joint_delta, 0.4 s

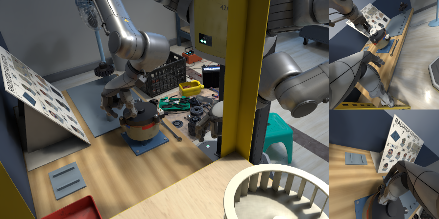R joints 116 22 -108 84 -85 87 -46, 586 14 107, 0 0 -100, 55 -84 0, 9, tips 17 33 122, 18 69 124, 7 47 80, -11 44 71. L joints 103 96 -126 128 -71 22 153, 429 265 67, 0 0 -100, -56 83 0, 104, tips 9 10 133, 26 -112 134, 7 -112 135, -11 -43 71. Torso joints 661. Base. Camera 901 583 553, -53 -63 -56, -72 69 -8

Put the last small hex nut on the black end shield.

R508509505508500500486501t500499500i500500500m500500500r500500500 L501500500501499500501499t500500501i500500500m500499500r500500500 B500500500
